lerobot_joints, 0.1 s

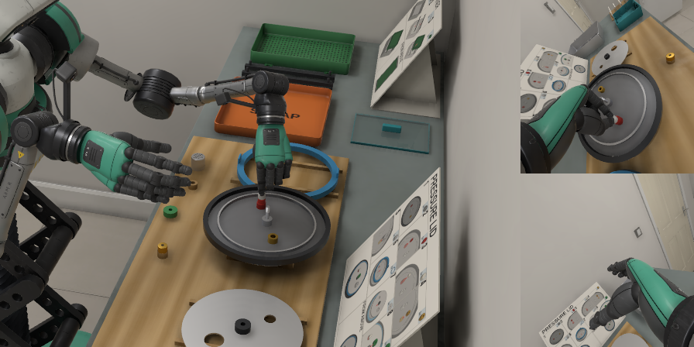R joints 32 45 22 133 33 -80 91, 499 -366 434, 86 42 -28, 48 -86 20, 96, tips 15 -12 123, 21 106 124, 4 106 125, -13 107 122, -28 104 102. L joints 62 15 -31 74 65 -90 -43, 584 59 116, 1 0 -100, -25 97 -1, 0, tips 15 -40 124, 17 -52 125, 6 -44 71, -10 -40 63, -21 -39 57. Torso joints 255. Base. Camera 781 -1453 1149, -11 83 -55, 98 17 6
{"right_j1.pos": 32.4, "right_j2.pos": 44.9, "right_j3.pos": 22.0, "right_j4.pos": 132.7, "right_j5.pos": 32.7, "right_j6.pos": -80.4, "right_j7.pos": 90.7, "right_grip.pos": 100, "right_thumb_x.pos": 14.9, "right_thumb_y.pos": -12.0, "right_thumb_z.pos": 123.1, "right_index_x.pos": 21.1, "right_index_y.pos": 105.7, "right_index_z.pos": 124.2, "right_middle_x.pos": 3.9, "right_middle_y.pos": 106.2, "right_middle_z.pos": 125.3, "right_ring_x.pos": -12.6, "right_ring_y.pos": 106.7, "right_ring_z.pos": 121.6, "right_little_x.pos": -28.1, "right_little_y.pos": 104.4, "right_little_z.pos": 102.2, "left_j1.pos": 61.8, "left_j2.pos": 15.3, "left_j3.pos": -30.6, "left_j4.pos": 73.7, "left_j5.pos": 65.0, "left_j6.pos": -90.1, "left_j7.pos": -42.8, "left_grip.pos": 0, "left_thumb_x.pos": 14.9, "left_thumb_y.pos": -40.4, "left_thumb_z.pos": 123.8, "left_index_x.pos": 16.9, "left_index_y.pos": -51.6, "left_index_z.pos": 125.4, "left_middle_x.pos": 6.1, "left_middle_y.pos": -43.6, "left_middle_z.pos": 71.1, "left_ring_x.pos": -10.2, "left_ring_y.pos": -40.3, "left_ring_z.pos": 63.1, "left_little_x.pos": -21.4, "left_little_y.pos": -39.1, "left_little_z.pos": 56.6, "t1.pos": 255.2, "forward.pos": 0.0, "left.pos": 0.0, "turn_left.pos": 0.0}

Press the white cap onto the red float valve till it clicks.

{"right_j1.pos": 32.6, "right_j2.pos": 45.0, "right_j3.pos": 21.6, "right_j4.pos": 132.6, "right_j5.pos": 32.7, "right_j6.pos": -80.4, "right_j7.pos": 90.8, "right_grip.pos": 100, "right_thumb_x.pos": 14.9, "right_thumb_y.pos": -11.9, "right_thumb_z.pos": 123.1, "right_index_x.pos": 21.1, "right_index_y.pos": 105.6, "right_index_z.pos": 124.3, "right_middle_x.pos": 3.9, "right_middle_y.pos": 106.2, "right_middle_z.pos": 125.3, "right_ring_x.pos": -12.6, "right_ring_y.pos": 106.7, "right_ring_z.pos": 121.6, "right_little_x.pos": -28.1, "right_little_y.pos": 104.3, "right_little_z.pos": 102.2, "left_j1.pos": 61.3, "left_j2.pos": 15.3, "left_j3.pos": -30.8, "left_j4.pos": 73.2, "left_j5.pos": 64.8, "left_j6.pos": -89.6, "left_j7.pos": -43.3, "left_grip.pos": 0, "left_thumb_x.pos": 15.9, "left_thumb_y.pos": -45.9, "left_thumb_z.pos": 122.0, "left_index_x.pos": 17.8, "left_index_y.pos": -45.7, "left_index_z.pos": 123.4, "left_middle_x.pos": 6.8, "left_middle_y.pos": -43.6, "left_middle_z.pos": 68.8, "left_ring_x.pos": -10.3, "left_ring_y.pos": -40.4, "left_ring_z.pos": 60.9, "left_little_x.pos": -21.1, "left_little_y.pos": -38.9, "left_little_z.pos": 56.2, "t1.pos": 254.9, "forward.pos": 0.0, "left.pos": 0.0, "turn_left.pos": 0.0}
